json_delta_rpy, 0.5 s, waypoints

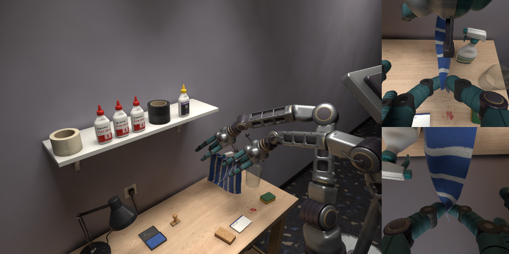R -33 -965 1216, 2 -64 -77, 100 0 3, 0, tips 0 -15 233, 37 124 232, 0 12 236, -37 124 233. L -30 -718 1225, -3 -65 -76, -100 2 3, 0, tips 0 16 233, 37 -125 232, 0 -11 236, -37 -124 232. Camera 1111 103 2103, -60 -68 -42, -75 66 -1

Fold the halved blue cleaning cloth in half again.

{"right": {"position": {"x": 0.0, "y": 0.0, "z": 0.1}, "thumb": {"thumb_x": 0.0, "thumb_y": 9.7, "thumb_z": -4.3}, "index": {"index_x": 0.0, "index_y": 0.3, "index_z": -0.5}, "middle": {"middle_x": 0.0, "middle_y": -15.4, "middle_z": -6.5}, "ring": {"ring_x": 0.0, "ring_y": 0.1, "ring_z": -0.1}}, "left": {"position": {"x": -0.1, "y": 0.0, "z": 0.1}, "thumb": {"thumb_x": 0.0, "thumb_y": -8.9, "thumb_z": -3.4}, "index": {"index_x": 0.0, "index_y": 0.2, "index_z": 0.1}, "middle": {"middle_x": 0.0, "middle_y": 15.7, "middle_z": -7.0}, "ring": {"ring_x": 0.0, "ring_y": -0.5, "ring_z": 0.1}}}
